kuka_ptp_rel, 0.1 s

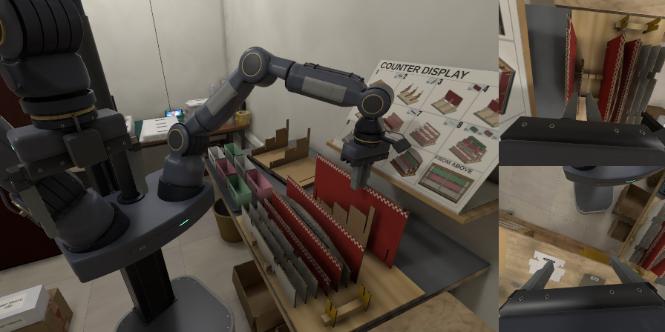R joints -9 10 15 84 -21 94 24, 407 -180 378, 0 0 -100, 0 100 0, 110. L joints 9 41 -3 56 -18 80 -35, 584 365 210, 0 0 -100, -45 -89 0, 15. Torso joints 592. Base. Camera 759 -250 585, -60 64 -47, 74 67 -4

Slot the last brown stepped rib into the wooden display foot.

L: PTP_REL {A1 0.50, A2 0.62, A3 -0.08, A4 1.30, A5 -0.03, A6 -2.01, A7 0.08}
